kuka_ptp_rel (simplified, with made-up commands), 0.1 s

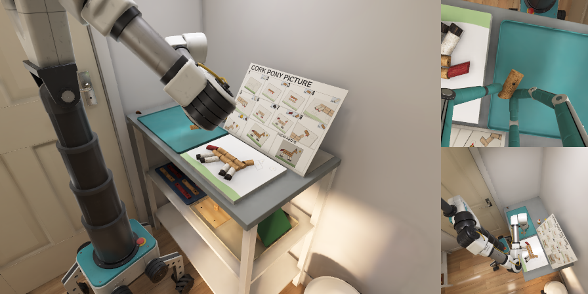R joints 27 40 -57 126 45 -102 5, 401 -142 74, 0 1 -100, 47 88 0, 13, tips 0 -29 199, 5 1 200, -5 2 200. Torso joints 544. Base. Camera -180 -805 532, 61 57 -55, 68 -73 0

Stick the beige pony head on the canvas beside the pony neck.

PTP_REL {A1 -2.42, A2 2.03, A3 3.62, A4 -0.06, A5 0.56, A6 0.72, A7 6.16}
GRIP(0.0)
